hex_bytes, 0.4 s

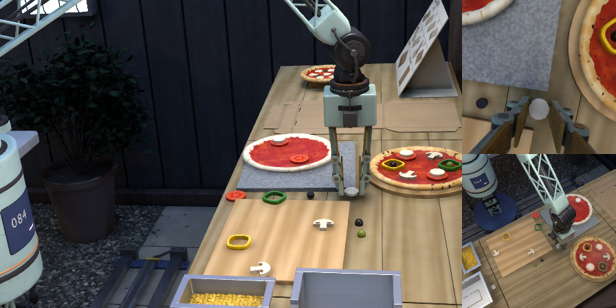R 231 744 1533, 0 100 0, 99 0 -15, 35. Camera 780, -3 39 92, 100 8 0

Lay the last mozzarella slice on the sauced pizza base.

9EE6AC5807FE80163ED11
